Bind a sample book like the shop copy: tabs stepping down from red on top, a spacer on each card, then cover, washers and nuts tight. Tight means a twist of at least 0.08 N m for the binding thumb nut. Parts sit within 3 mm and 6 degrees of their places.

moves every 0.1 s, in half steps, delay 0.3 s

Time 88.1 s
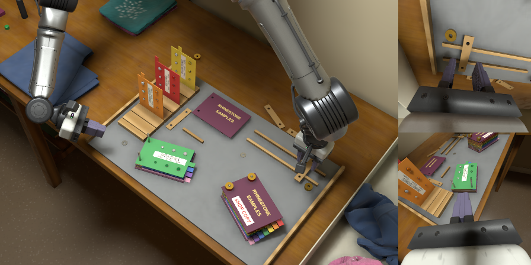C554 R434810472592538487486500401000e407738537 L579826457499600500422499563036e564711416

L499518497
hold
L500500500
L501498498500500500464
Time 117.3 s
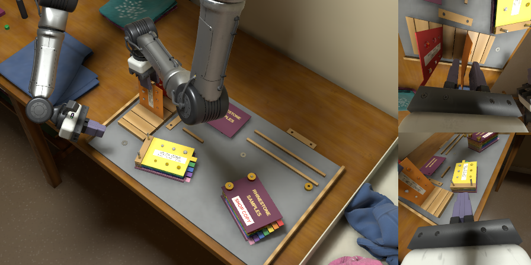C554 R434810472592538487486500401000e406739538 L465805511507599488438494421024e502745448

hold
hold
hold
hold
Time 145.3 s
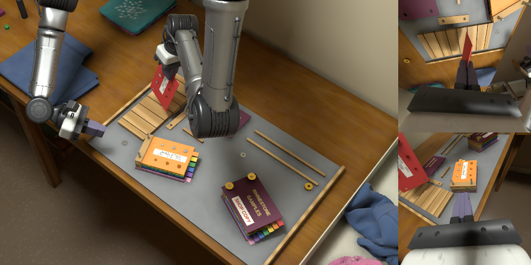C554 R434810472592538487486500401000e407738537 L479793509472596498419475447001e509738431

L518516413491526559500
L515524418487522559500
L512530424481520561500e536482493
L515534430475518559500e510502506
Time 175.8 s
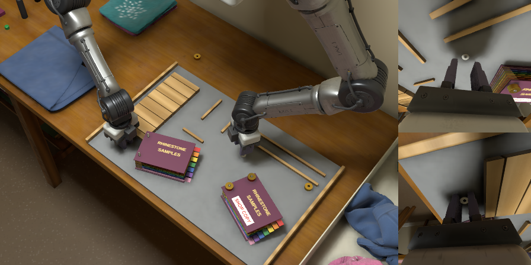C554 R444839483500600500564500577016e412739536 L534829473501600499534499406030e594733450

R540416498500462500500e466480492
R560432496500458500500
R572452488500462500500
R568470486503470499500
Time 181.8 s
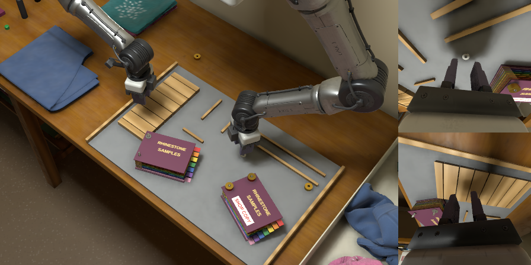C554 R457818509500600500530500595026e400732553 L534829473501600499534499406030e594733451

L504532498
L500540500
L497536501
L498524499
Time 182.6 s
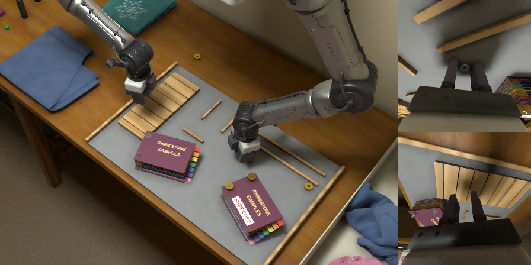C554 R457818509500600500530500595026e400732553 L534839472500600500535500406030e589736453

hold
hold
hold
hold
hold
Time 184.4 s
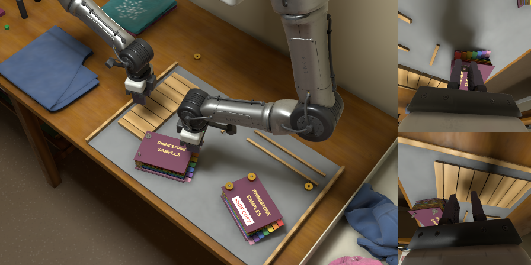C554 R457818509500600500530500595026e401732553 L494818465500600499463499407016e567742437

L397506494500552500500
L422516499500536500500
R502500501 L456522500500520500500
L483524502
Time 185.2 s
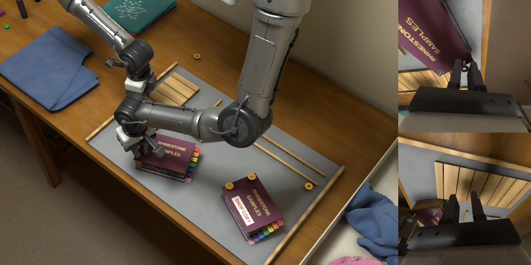C554 R457818509500600500530500595026e401732553 L458820463500600499416500446016e527742432

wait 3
L500504500
L498510499
L498514499
L500514500
L500510500
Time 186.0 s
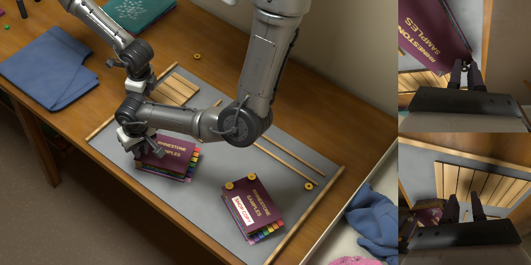C554 R457818509500600500530500595026e401732553 L459821463500600499416500446016e527742432

hold
hold
hold
L500504500
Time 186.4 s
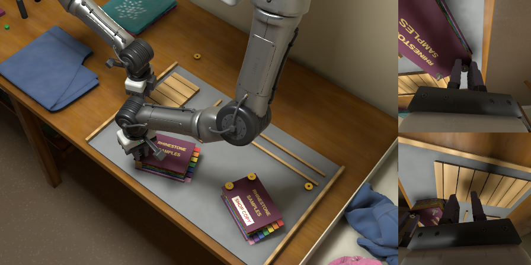C554 R457818509500600500530500595026e401732553 L458824462500600499416500446016e526743434

L499510502
L499512502
L499510502
hold
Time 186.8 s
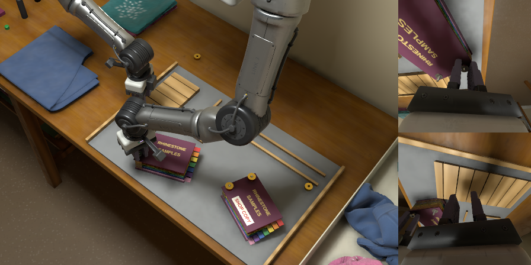C554 R457818509500600500530500595026e401732553 L458824462500600499416500446016e526743434

hold
hold
L500500500502500501514
L500500500502500501510
L500500500500500500500
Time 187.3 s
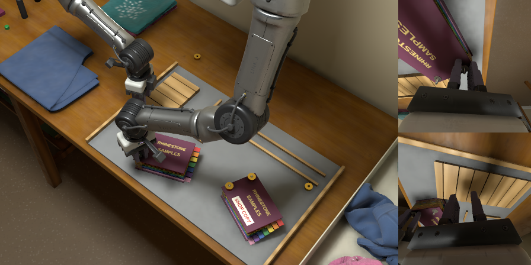C554 R457818509500600500530500595026e401732553 L458826463500600499416500446016e525743435

hold
hold
hold
hold
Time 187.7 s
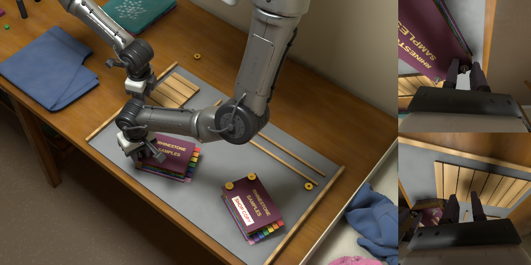C554 R457818509500600500530500595026e401732553 L458826463500600500416500446026e525743435

hold
R511502518500500500508 L502484501
R524506539500498500500 L504466500500498500500
R544512572500484500500 L524450498500492500500
R560518597500470500500 L548442493500484500500e556494463
R571522613500460500500 L581446487500468500500
R573524614500456500500 L605454482500452500508
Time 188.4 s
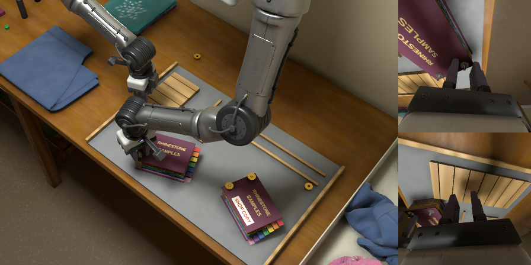C554 R460818513500600500530500596029e402732555 L459822463500600500416500446026e526743433

R575522615500452500500e540516523 L619466481501442498500
R576522616500452500500e546518520 L623476479501438498500
R572524615500454500500e552520521 L628488479500436500500
R573524614500460500500e558518524 L632494479500438500500
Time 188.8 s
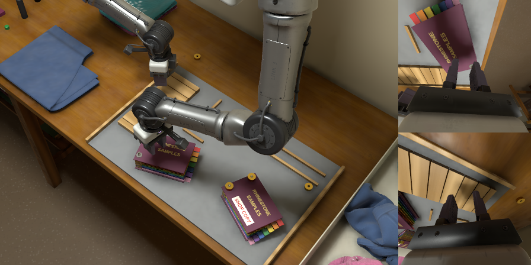C554 R473823535500600500503500600034e408735563 L474811460499600500430499429026e544741427

R565522603500474500500 L634500480498438499500
R557520586 L630506478498440499500
R538514561503498499500 L629512480500440500500
R525508537 L628516479500440500500
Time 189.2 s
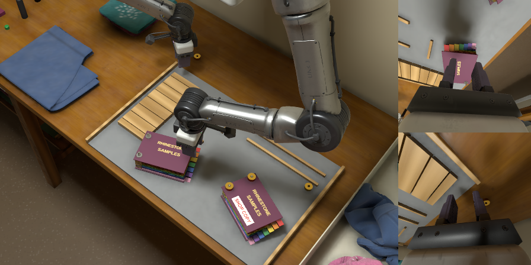C554 R489828559500600500470501596034e419739567 L500807456500600500468500405034e572736427

R510506515 L625522475500440500500
L622528476500440500500
L620534480500440500500
L617540485500440500500
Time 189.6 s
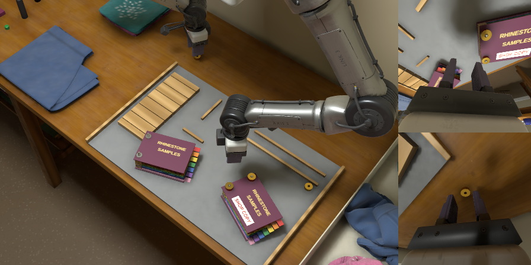C554 R498831573501600500466500594034e429740572 L528809452500600500513500401034e596724429

L615548485500442500500
L609550482500448500500
L593546482500464500500
L578538485500478500500
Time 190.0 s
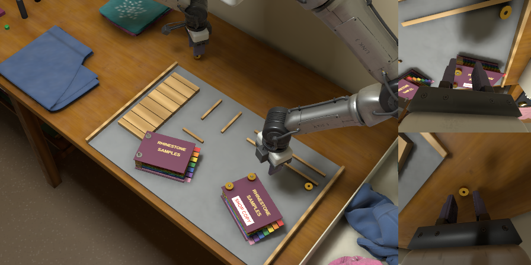C554 R498831574501600500466500594034e430740573 L553816448500600500554500416034e610713433

L554528490500488500500
L535518495e500500500
L518510497e498500496
Le499500497
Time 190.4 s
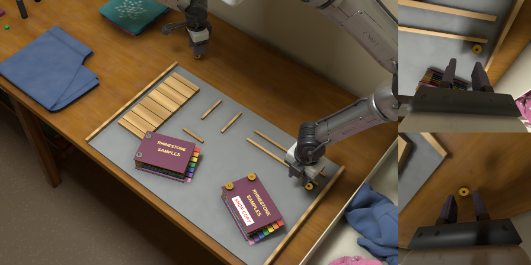C554 R498831574501600501466500594034e430740573 L573826445500600500576500435034e614709437

hold
hold
hold
hold
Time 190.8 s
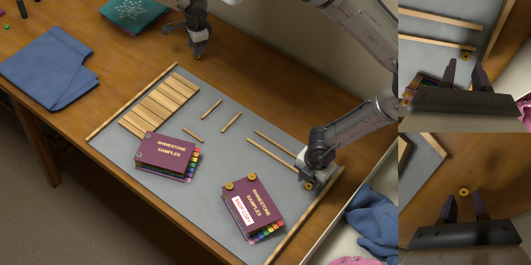C554 R498831574501600500466500594034e430740573 L578829444500600500577500436034e614709437

hold
R500506500
R503516499
R504532498
R501544498
R501540498
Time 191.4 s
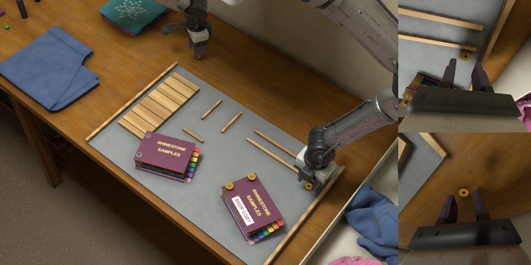C554 R498832574501600501466500594034e430740573 L578829444500600500577500436034e614709437

R500528500
hold
R500504500
hold
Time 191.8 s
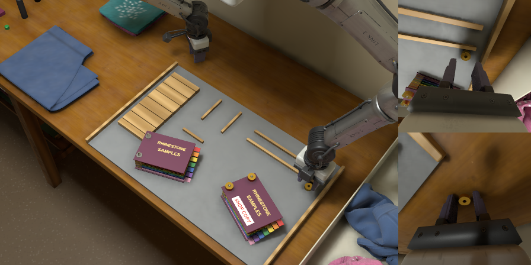C554 R499840574501600500466500594034e435742571 L578829444500600500577500436034e614709437

R500500500500500500466 L500500500
hold
hold
hold
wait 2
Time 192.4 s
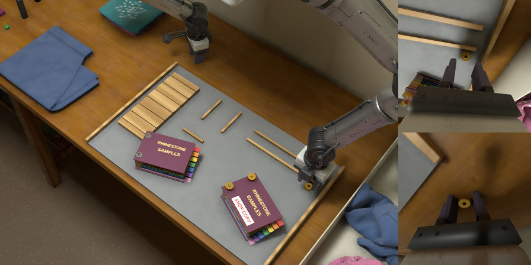C554 R499841574501600500466500594034e436742570 L578829444500600500577500436034e614709437

hold
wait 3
R499486497
R495472488e477496496
R485462459e461496484
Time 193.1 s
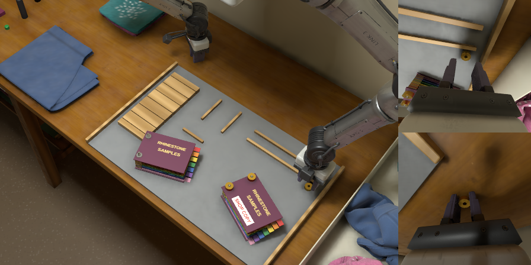C554 R499841574501600500466500594022e436742570 L578829444500600500577500436034e614709437

R470458427e446494473
R460458401e440494463
R457462387499498502500e442494453
R456468377e449496445
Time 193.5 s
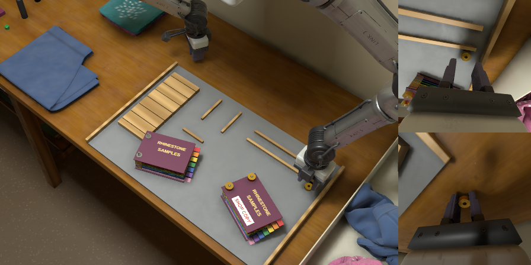C554 R498836570501600500466500594022e431742569 L578829444500600500577500436034e614709437

R457472375500498500500e453494438
R455472374e455492435
R454472376e457490434
R451474377500498500500e460488433
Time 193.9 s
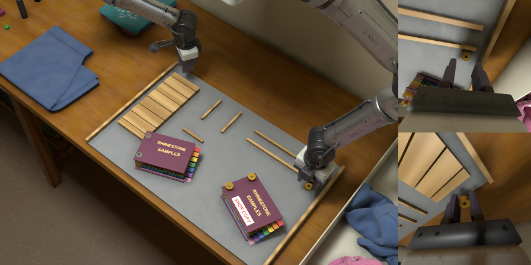C554 R489828548500600500465500594022e419741560 L578829444500600500577500436034e614709437

R451476377e464484431
R454478376e469484429
R457480378e477484429
R458484381500498500500
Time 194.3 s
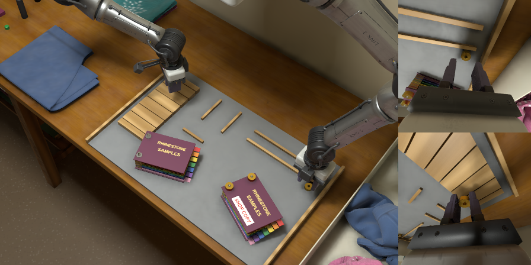C554 R479822521500600500464500593022e410739546 L578829444500600500577500436034e614709437

R458488385
R465498406
R474508429
R485516461
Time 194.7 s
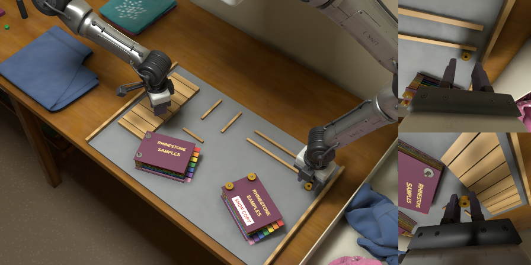C554 R469818495500600501463500593022e405735531 L578829444500600500577500436034e614709437

R493520484
R498514499
hold
hold
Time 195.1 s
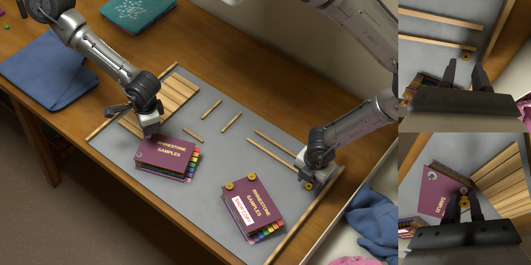C554 R464819480500600501463500593022e405733521 L578829444500600500577500436034e614709437

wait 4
R500502500
R499506502
R501510503
R501512503
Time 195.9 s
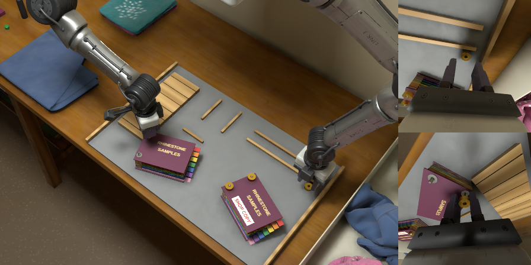C554 R463821480500600500463500593022e405734521 L578829444500600500577500436034e614709437

R502512501
R502512501
R501508503
hold
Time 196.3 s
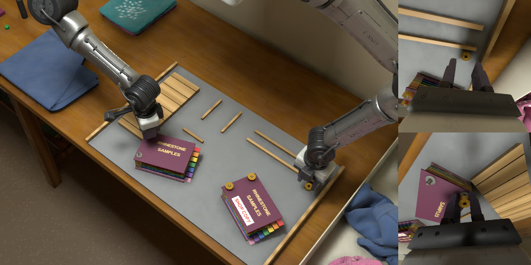C554 R463822480500600500463500593022e406734521 L578829444500600500577500436034e614709437

hold
hold
R500504500
R500508500500506500500
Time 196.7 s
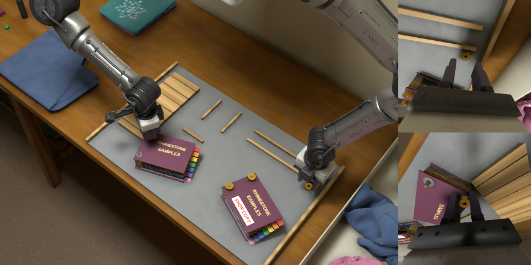C554 R463824480500600500463500593022e407735521 L578829444500600500577500436034e614709437

R502506501500534500500
R502504501500568500500
R503506499500596500500
R501506498500612500500
R501506498500620500500e541524554
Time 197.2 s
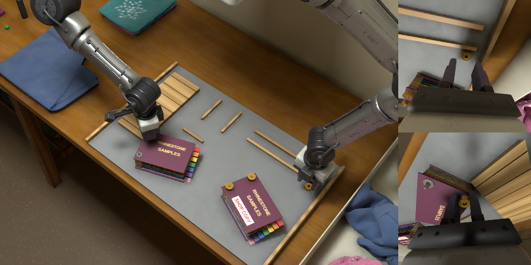C554 R463824480500600500472500596022e408736523 L578829444500600500577500436034e614709437

R501506498500622500500
R501506498499622502500
R503504499499622502500
R503504499500622500500
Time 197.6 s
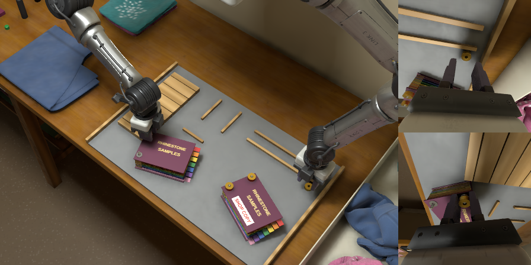C554 R463824480501600500546500589022e415741534 L578829444500600500577500436034e614709437

R503504499498620499500e560516540
R503504499500620500500
R503504499500622500500
R503504499500622500500
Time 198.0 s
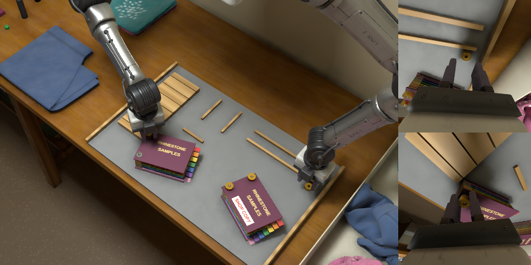C554 R463825480500600500598500520022e426745545 L578829444500600500577500436034e614709437

R501504498500622500500e580508525
R501504498500622500500
R501504498500622500500
R501504498500622500500e588496507
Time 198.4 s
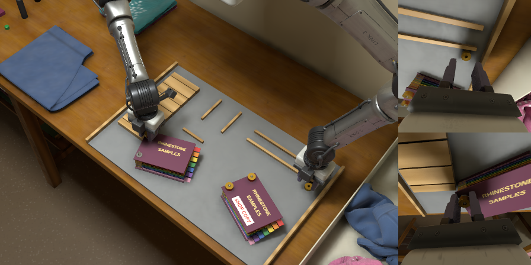C554 R463825480500600500578500438022e441747552 L578829444500600500577500436034e614709437

R501504498500622500500
R501504498500622500500
R501504498500618500500e589486487
R500504500500592500500
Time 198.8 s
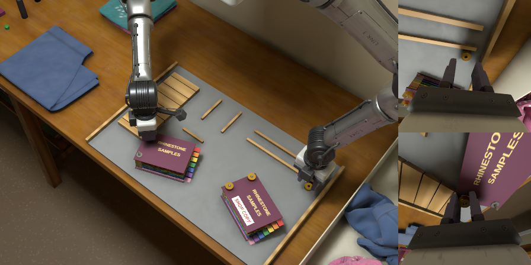C554 R463825480500600500502500400022e459748556 L578829444500600500577500436034e614709437

R500506500500562500515
R500506500500532500509
R500506500500512500500
hold
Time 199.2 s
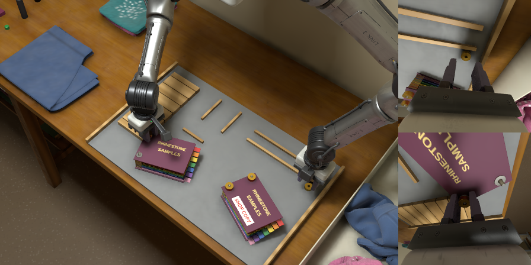C554 R463825480500600500430500429022e476745554 L578829444500600500577500436034e614709437

hold
hold
R500498500
hold
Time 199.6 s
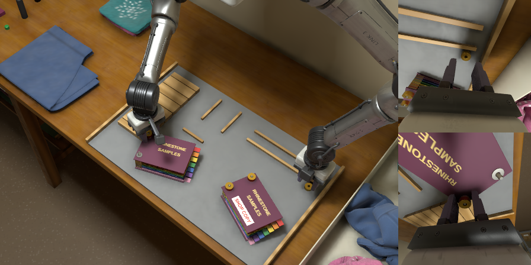C554 R463825480500600500420500440031e480745552 L578829444500600500577500436034e614709437

hold
hold
R500500500500466500500
R500500500500428500500e444512516
R498500499500402500500
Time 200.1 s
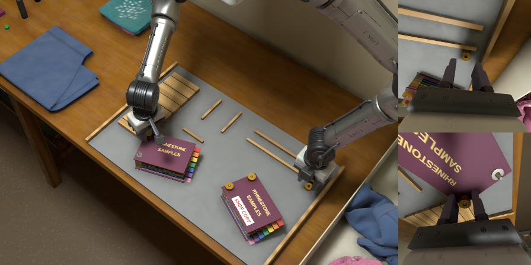C554 R463825480500600500420500440031e480744552 L578829444500600500577500436034e614709437

R500500500500388500500e410514512
R500500500500380500500
R499500502500378500500
R500498500500380500500e408502491
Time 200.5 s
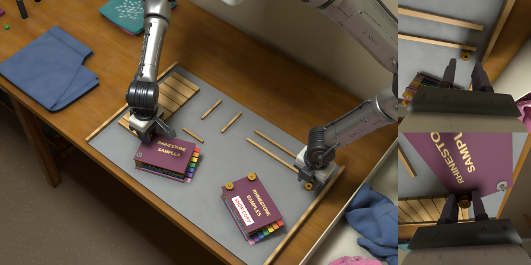C554 R463825480500600500453500412031e470746555 L578829444500600500577500436034e614709437

R500500500501380498500
R498500499501380498500
R500500500501380498500
R502500501500380500500e420490467
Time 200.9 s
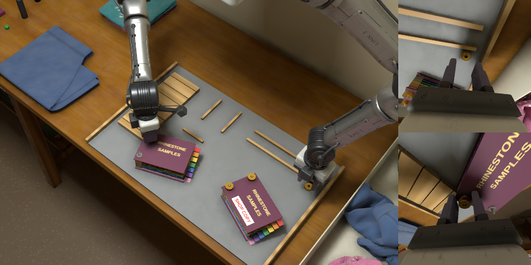C554 R464825480499600500539500408031e451748555 L578829444500600500577500436034e614709437

R500500500500380500500
R498498499501380498500
R501498498501380498500
R500500500500380500500
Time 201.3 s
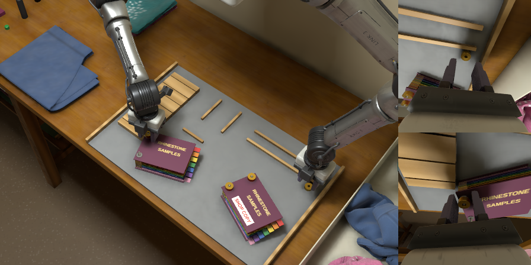C554 R464825480499600500596501472031e434747549 L578829444500600500577500436034e614709437

R500500500500380500500
R498500499500378500500e448476442
R498500499501378498500
R498498499501380498500
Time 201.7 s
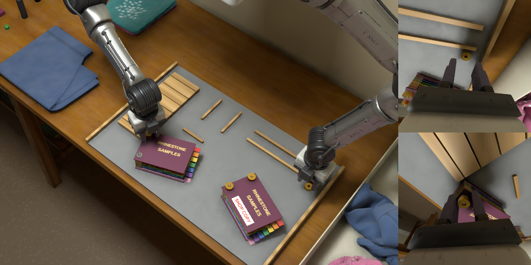C554 R464825480500600499583501556031e421743540 L578829444500600500577500436034e614709437

R501498498500380500500
R501498498500380500500
R501500498500380500500
R500500500500380500500e479464425
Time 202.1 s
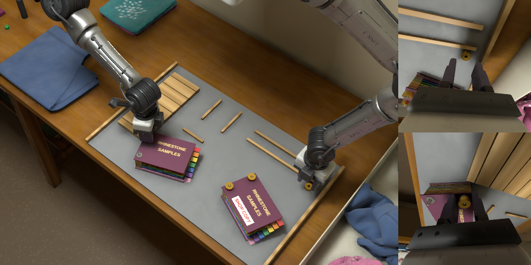C554 R463825480501600500508500600031e411738528 L578829444500600500577500436034e614709437

R500498500500384500500
R498498499502408501500
R500500500502440501470e498486471
R502500501501470498500
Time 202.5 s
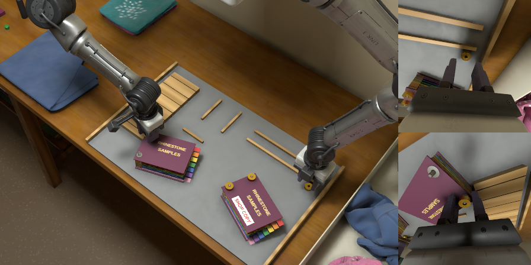C554 R464825480500600500428501569031e405732514 L578829444500600500577500436034e614709437

hold
hold
hold
hold
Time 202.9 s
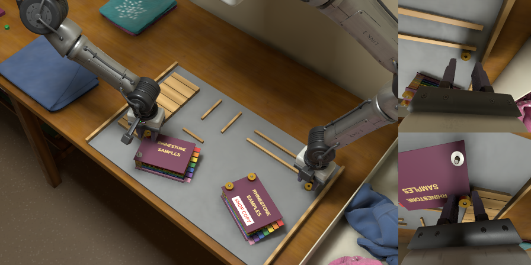C554 R464825480500600500404500527030e404728506 L578829444500600500577500436034e614709437

R500500500500506500500
R500500500500534500500
R500500500500568500500
R500500500500596500500
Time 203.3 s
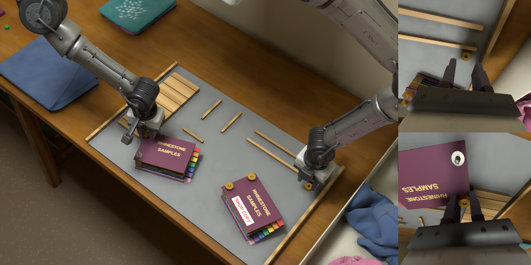C554 R463825480501600500404500526022e404728506 L578829444500600500577500436034e614709437

R500500500500612500500
R500500500500620500500
R500500500500622500500
R500500500500622500500
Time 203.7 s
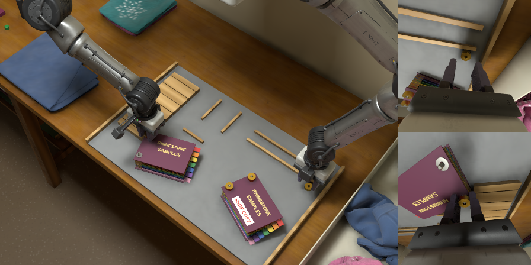C554 R463825480501600500424500565022e405732514 L578829444500600500577500436034e614709437

R500500500500620500500
R502500501500620500500
R502500501500620500500
R502500501500620500500e546520548
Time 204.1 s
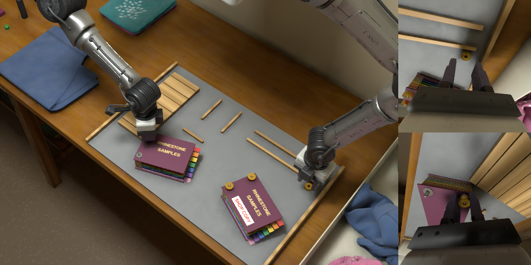C554 R463825480501600500502500600022e411738529 L578829444500600500577500436034e614709437

R500500500500620500500
R500500500500620500500
R503500499500620500500
R503500499500622500500
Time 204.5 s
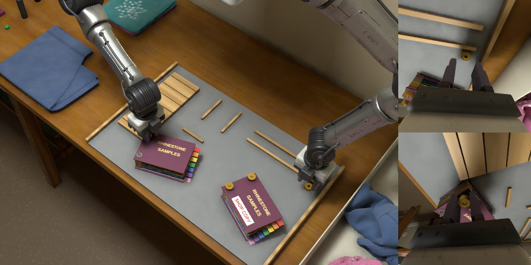C554 R463825480500600499579500562022e421743541 L578829444500600500577500436034e614709437

R503500499500622500500e572510532
R501500498500620500500
R501502498500620500500
R501500498500620500500
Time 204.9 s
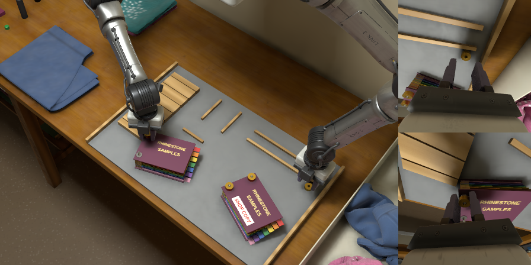C554 R463825480500600500597500478022e435747550 L578829444500600500577500436034e614709437

R503500499500620500500e586500515
R503502499500620500500
R503502499500620500500
R503502499500620500500e593488491
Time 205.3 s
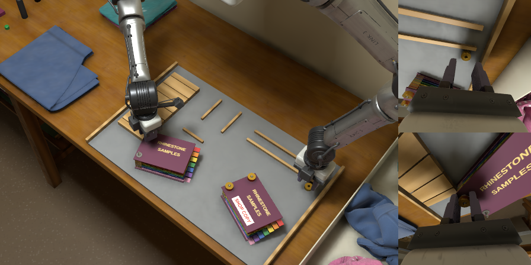C554 R463825480500600500544500410022e452748555 L578829444500600500577500436034e614709437

R503502499500616500500
R503502499500592500500
R502502501500562500515
R502502501500530500508
